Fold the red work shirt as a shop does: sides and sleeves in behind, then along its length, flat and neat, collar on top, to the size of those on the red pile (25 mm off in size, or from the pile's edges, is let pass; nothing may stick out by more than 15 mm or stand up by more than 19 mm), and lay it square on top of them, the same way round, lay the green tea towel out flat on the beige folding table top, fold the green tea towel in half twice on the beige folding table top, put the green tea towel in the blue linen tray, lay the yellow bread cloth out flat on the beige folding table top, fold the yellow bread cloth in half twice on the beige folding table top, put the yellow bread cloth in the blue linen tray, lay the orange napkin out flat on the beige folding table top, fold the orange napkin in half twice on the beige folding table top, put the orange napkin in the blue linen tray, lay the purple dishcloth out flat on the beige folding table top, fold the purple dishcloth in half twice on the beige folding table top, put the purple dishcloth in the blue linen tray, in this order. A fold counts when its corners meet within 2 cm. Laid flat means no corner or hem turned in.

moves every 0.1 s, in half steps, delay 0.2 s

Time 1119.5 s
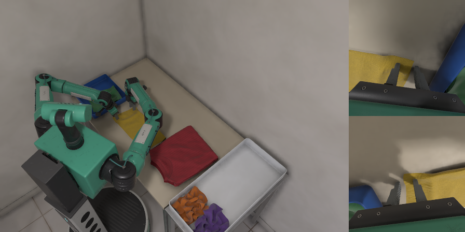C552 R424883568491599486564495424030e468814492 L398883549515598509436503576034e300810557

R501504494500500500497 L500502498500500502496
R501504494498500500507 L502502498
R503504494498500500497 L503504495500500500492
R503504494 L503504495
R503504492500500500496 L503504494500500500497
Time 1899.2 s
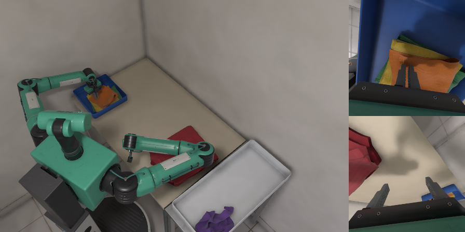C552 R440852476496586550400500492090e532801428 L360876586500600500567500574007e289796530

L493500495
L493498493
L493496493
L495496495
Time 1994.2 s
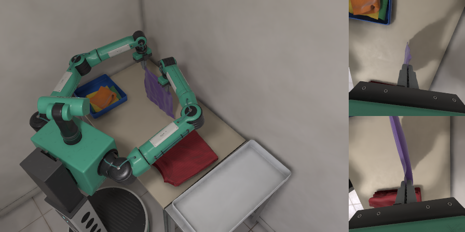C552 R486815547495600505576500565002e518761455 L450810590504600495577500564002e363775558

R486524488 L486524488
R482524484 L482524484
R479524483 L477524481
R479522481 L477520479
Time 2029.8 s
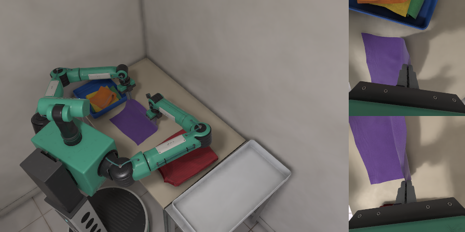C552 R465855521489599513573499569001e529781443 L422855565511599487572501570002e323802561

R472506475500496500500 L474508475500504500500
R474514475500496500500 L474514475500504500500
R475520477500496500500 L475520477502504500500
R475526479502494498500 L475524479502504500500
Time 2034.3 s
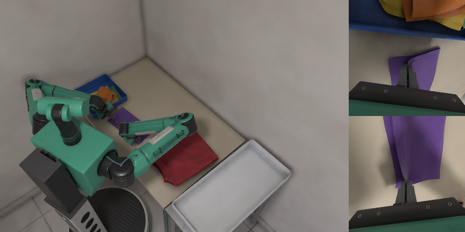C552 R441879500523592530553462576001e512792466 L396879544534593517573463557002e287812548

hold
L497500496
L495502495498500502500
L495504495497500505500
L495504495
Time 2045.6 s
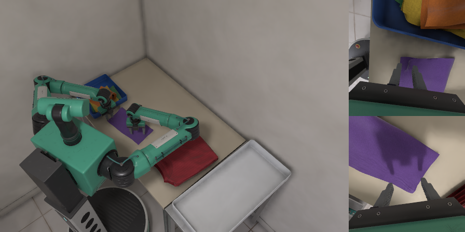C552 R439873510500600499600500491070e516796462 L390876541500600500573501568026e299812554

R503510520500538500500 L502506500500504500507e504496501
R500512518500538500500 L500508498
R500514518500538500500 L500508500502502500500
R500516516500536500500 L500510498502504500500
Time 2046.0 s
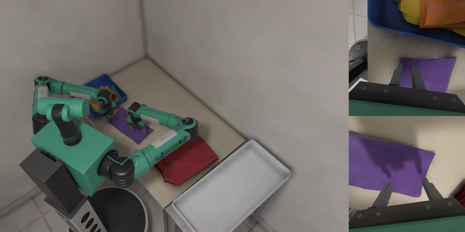C552 R440875515499600499593500464073e514798464 L390878542500600499575501566023e299811554

R500516514502532500500 L500510498
R497518508502526500504 L500512498500502500503
R497514505500518500500 L500510498
R499508504500512500500 L502504498500502500495
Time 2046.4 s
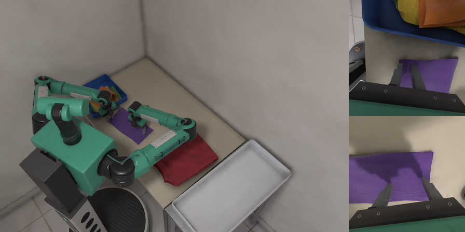C552 R440879518499600500583500444073e513801465 L390880542500600500576500565023e299812553

R500504502500506500497 L502500498
L500498498500500500500
L500498498
hold
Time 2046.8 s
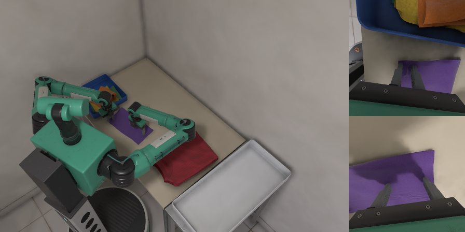C552 R439881519499600499577500436074e512803465 L390882542500600500577500564021e299813553

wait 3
R502502498
R502504498
R499504496
R499504496
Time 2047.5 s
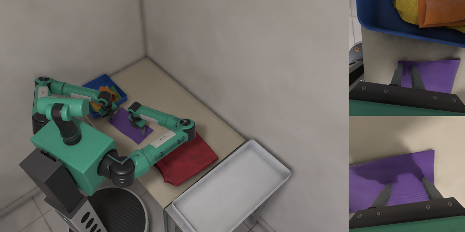C552 R439881519499600500577500436074e512803465 L390882542500600500576500565021e299813553

R500504498
R500504498
R500504498
R500506498
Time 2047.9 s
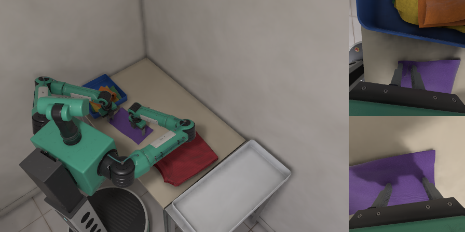C552 R439883519499600499577500436074e512804465 L390882542500600500576500565021e299813553

hold
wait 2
L500502498
hold
hold
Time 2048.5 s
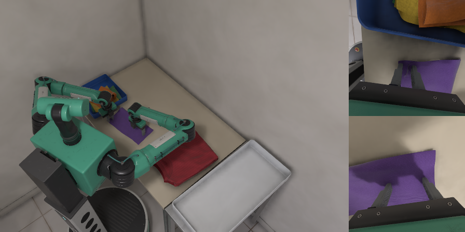C552 R439883519500600499577500436074e511804466 L390882542500600500576500565021e299813553

hold
L502498498500500500490
L500500498500500500490
L500500498500500500495
L500498498500500500495
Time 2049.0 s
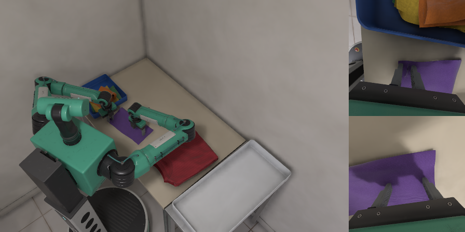C552 R439883519500600499577500436074e511804466 L390882542500600500576500565011e299813553

L502498498500500500495
hold
hold
L500498500
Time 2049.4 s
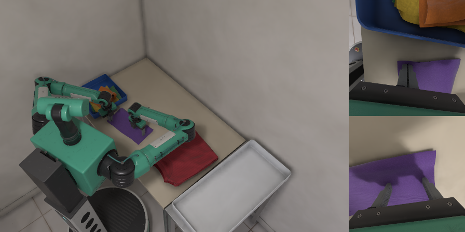C552 R439883519500600499577500436074e511804466 L390882542500600500576500564002e299813553

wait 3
L500498498
L500496498
L500494498
L500492498
L498490498
L497490496
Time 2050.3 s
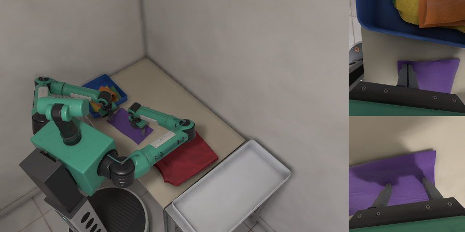C552 R439883519500600499577500436074e511804466 L390882542500600500576500565002e299813553

L495490497
L495492497
L494496497
L493498495502500498500
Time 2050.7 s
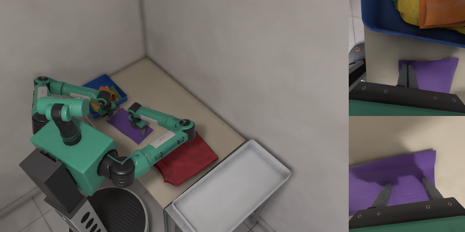C552 R439883519500600499577500436074e511804466 L389880542500600500576500565002e298812553

L491500495505500495500
L491502495507500493500
L493502495507500491500
L495502495507500491500
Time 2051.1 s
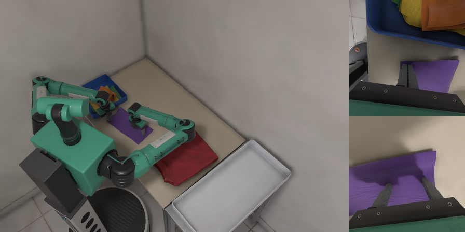C552 R439883519500600499577500436075e511804466 L388880541502600502576497564002e295812552

L495500497505500495500
L496500499504500497500
L500500498
R501504496
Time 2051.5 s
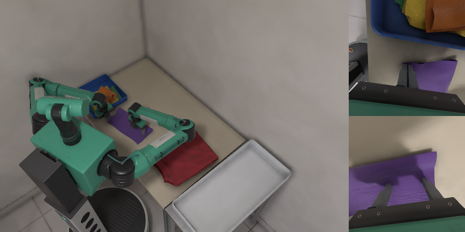C552 R439883519500600499577500436075e511804466 L387880541507600506576491564002e292812550

hold
L500498498
hold
L500500498498500502500
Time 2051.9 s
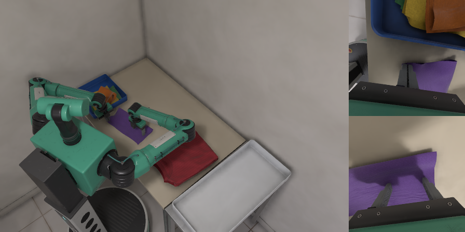C552 R439883519500600499577500436074e512804465 L386881541508600506576490564002e292812550

L502500498497500505500
L502502498495500507500
L503504495493500509500
L501504496493500509500
L502502498495500507500
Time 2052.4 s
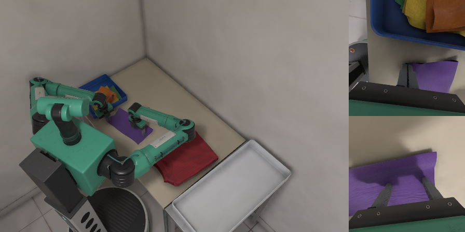C552 R439883519500600499577500436074e512804465 L387881541505600504576494564002e293812551

hold
hold
hold
L500498498500500500514
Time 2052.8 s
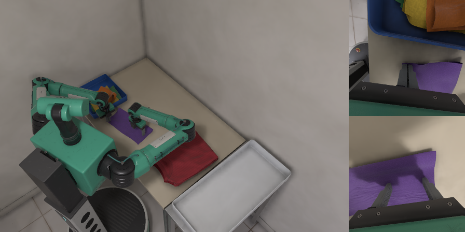C552 R439883519500600499577500436074e512804465 L387882540500600500576500565002e296813552

L500498498500500500512
hold
hold
L502498498
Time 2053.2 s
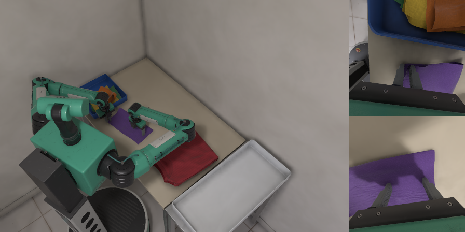C552 R439883519500600499577500436074e512804465 L387882540500600500576500564014e296812552

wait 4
L499498496
L497500494
L495500495
L495498495
L495498493
L495500493
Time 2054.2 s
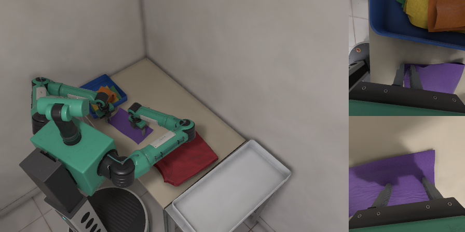C552 R439883519500600499577500436074e512804465 L386882540500600500576500564014e295812552

L493500493
L495498493
L495498493
hold
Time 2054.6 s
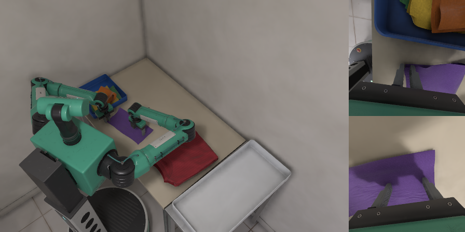C552 R439883519500600499577500436074e512804465 L385882539500600500576500564014e294812551

L497500496
hold
hold
hold
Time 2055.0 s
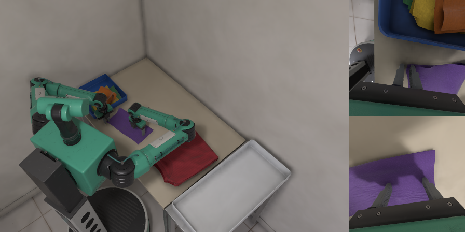C552 R439883519500600499577500436074e512804465 L384882538500600500576500564014e293812551

hold
L502502498
L502504498
L500504498
L500506498
hold
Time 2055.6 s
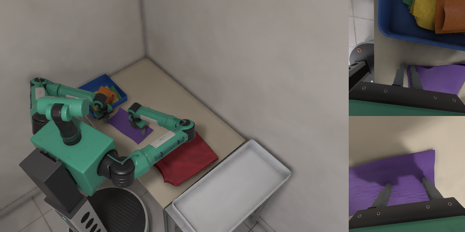C552 R439883519500600499577500436074e512804465 L384883538500600500576500564014e293812551

hold
L500504498
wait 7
R500502498 L500502498
L500500498
R502500498
hold
hold
hold
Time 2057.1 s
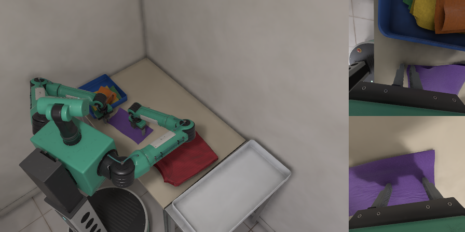C552 R439883519500600499577500436074e512804465 L384883538500600500576500564014e293813551

hold
R499496496 L500496498500500502500
R499492496 L502492498
R502486498 L502484498
R504478497502500500496 L502478498500500500506
R508474497 L504474497
R511474494500502500492 L508474499500500500511
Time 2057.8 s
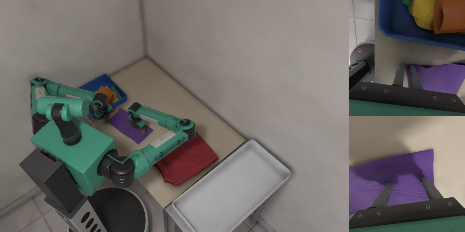C552 R440881519499600500577500436074e512803465 L384881538500600500576500564014e293812551

R515474494500504500500 L514474502
R518474496500504500494 L514474502500500502507
R518478496502504500500 L514478500
R515482494502504500500 L512480502500500500503
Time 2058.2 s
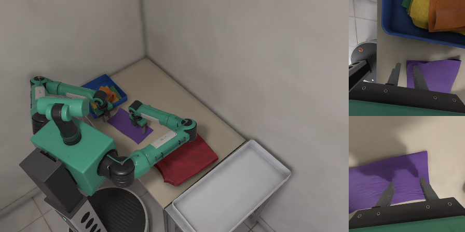C552 R442876518500600500576500435056e515800463 L386876539500600500576500564037e295810552

R511486494 L508486501
R510490497 L504490499
hold
R502498498500500500503
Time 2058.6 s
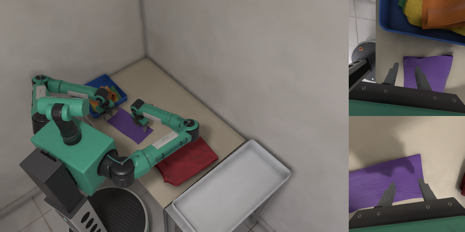C552 R445872518500600501574501433056e516798461 L388872539499600499576501564040e297809553

L502498498
R500498498500500500496
hold
hold
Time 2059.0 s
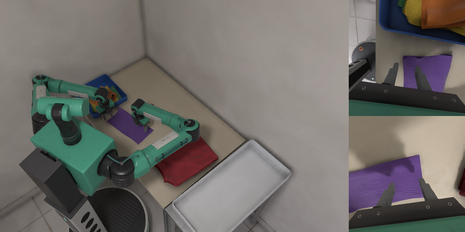C552 R445872518500600501574501433059e517798461 L388872539499600499576501564040e297809553

R502498498498500500500 L503498495502504500500
R504498497 L507496491502508500500
R508498499497498505500 L514494484500516500500
R510498501495496507497 L521492479500524500505
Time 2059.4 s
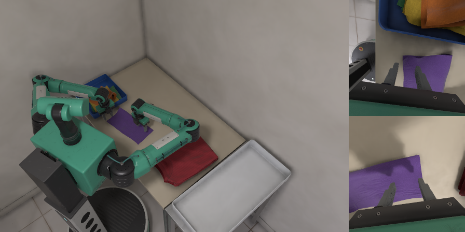C552 R445872518500600500574500433055e517798461 L389872539499600500578500563040e298809554

R514496502493496507507 L526492472500532500500
R514494502491496507500 L528490470500534500500
R517494504491496507500 L530488468500536500500
R517496504491494507500 L530488466500538500500
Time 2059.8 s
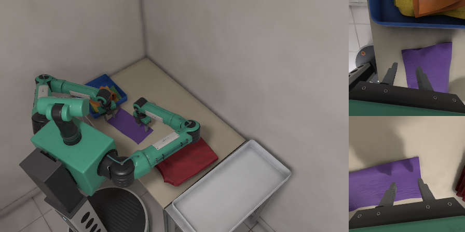C552 R447872519496600496576501435052e518799460 L392871536500600500586500550045e302810555

R514498502491494507500 L530492466500538500500
R512498502491496507496 L530492466500538500500
R512496502495496507500 L532494467500538500503
R510496501497496505500 L532494467500536500500
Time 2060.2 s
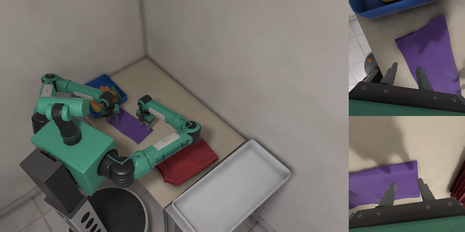C552 R451871520491599489578500438052e518799459 L399869529500600500597500525045e311811557

R510498499498496502500 L534496467500536500497
R508500501498496502500 L534498467500538500500
R506500501497496505500 L534500467500538500500
R506500499497496505497 L534498469500536500500
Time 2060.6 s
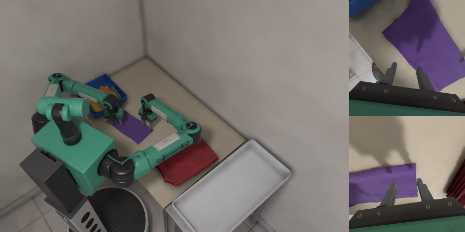C552 R453871520488598485580501440048e519800458 L406868523499600500600501498045e321811559

R506500499498496502507 L536498467500536500500e553496505
R508498501498496502500 L534498467500538500500
R506498501498496502500 L534500467500538500500
R506500499496496503500 L534500469500536500500
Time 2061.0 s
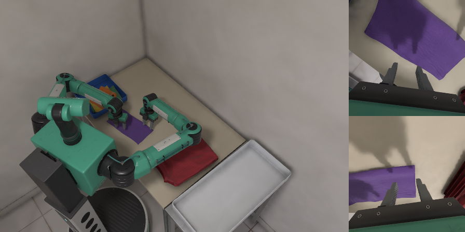C552 R454871521486597483582502442045e519801458 L413868516499600500596501472045e332811560

R504500499496496503500 L538502469500536498500
R504500499498496502500 L538504469500536498500
R504500499500496500503 L540504468500536500500
R504500497500496498500 L542506468500536500500
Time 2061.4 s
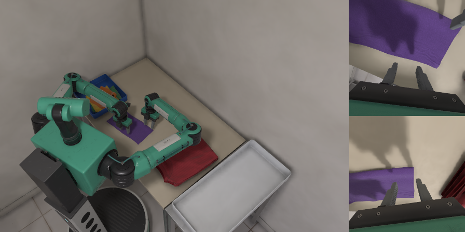C552 R456871521484597480584502445045e519801458 L422869509500600500583500444045e345811559

R502500498500496498497 L546506467500538500500
R502500498500496498500 L544508470500536500500
L541506472500532500500
R502500498498498498500 L535506475500526498500
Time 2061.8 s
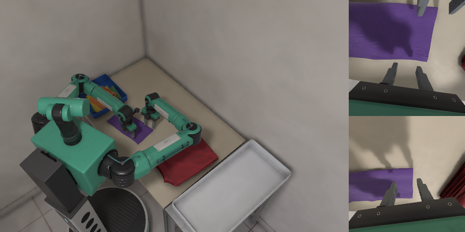C552 R457872521485597479585502448043e518801459 L431870503500600500565501424045e358812557

L524502483500518498500
R498498498500498500500 L513502490500512500500
L505500495
hold
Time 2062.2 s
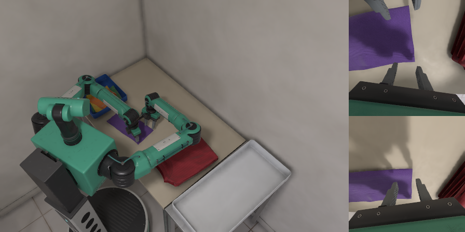C552 R457872521486597478586500449044e518801459 L437872499500600500551500414045e365812555

hold
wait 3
L496500499
R498498498
hold
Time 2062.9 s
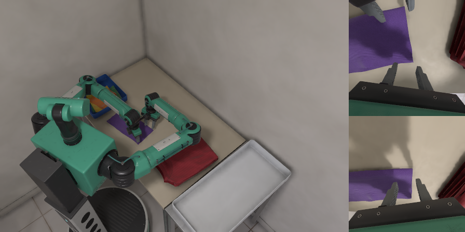C552 R457872521486597478586501449044e518801459 L438872498500600500550500413045e365812555

hold
R498500500
hold
R498504500 L500504498
R500508498500500500504 L502510498502500500500
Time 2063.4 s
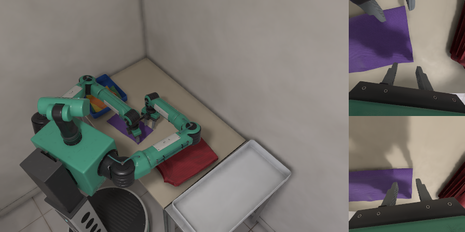C552 R457872521486597478586501449044e518801459 L438872498500600500550500413045e365812555

R500518500 L502518498
R500524502502500502500 L504524497502500502500
R500528502 L504530497502500502500
R500528500 L503528495
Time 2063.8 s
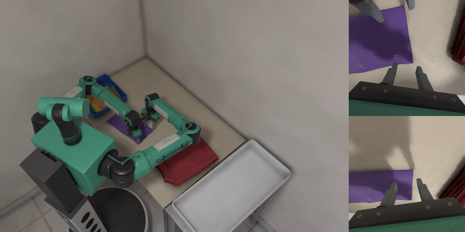C552 R457874521486597478586501449048e518802459 L438874498500600501550501413045e365813554

R500522500500500502500 L503520495502502500500
R500514500500500502503 L502514498
L500506498502500500500
R498500498502500500495
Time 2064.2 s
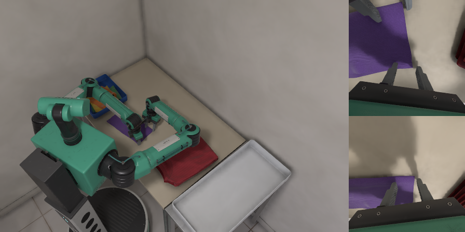C552 R457880522485597479586502449048e517806459 L439880498499600502549503413045e367816553

hold
hold
hold
hold
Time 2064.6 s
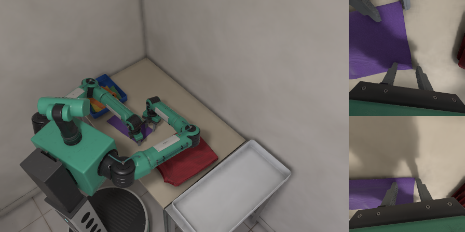C552 R457881522485597480586503449045e517806459 L439881498499600503549503413045e367816553

R498502498 L500502500
R498506498 L498506500
R497510496 L498510498
R495512497 L498510498
R495512495 L500510500
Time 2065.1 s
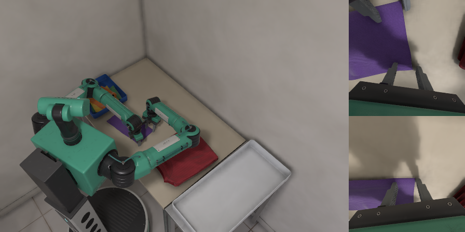C552 R457882522485597480586503449045e517807459 L439882498499600503549503413045e367816553

R495514495 L498512500
L498514500
hold
L498512500
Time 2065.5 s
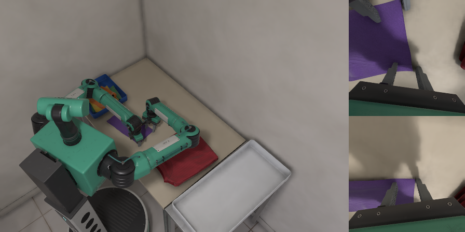C552 R457882522485597480586503449046e517807459 L439883498499600503549503413045e367817552

R495512495
L498510500
R497510496
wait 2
R495510497498500500496 L498510500500500500496
R494512497496500503500 L498510502
R494512497496500503496 L497510505498500502496
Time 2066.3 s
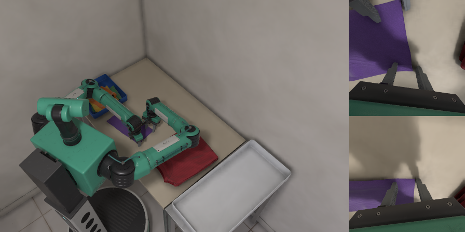C552 R457882522485597480586503449045e517807459 L439883498499600503549503413044e367817553

R492512499 L495510507
R492510499498500500495 L495510507500500500496
R490510499 L495510507
R492512499498500500497 L495510505500500500497
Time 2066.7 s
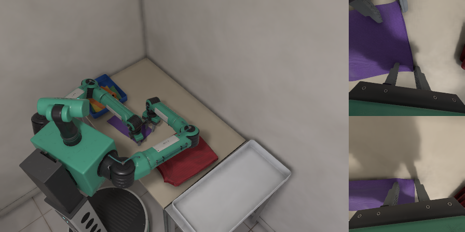C552 R456882522484596479586503449033e516807459 L439883498498600503549504413033e367817553

L495510505
R494510499500500500496 L495510505500500500496
R494512501 L495512505
R494512501498500500496 L495512505500500502496
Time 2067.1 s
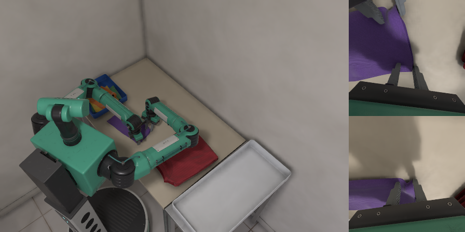C552 R455882523483596479586504449026e516808460 L438883499498600504549504413026e366816553

R494512501 L493510507
R496512499
hold
hold
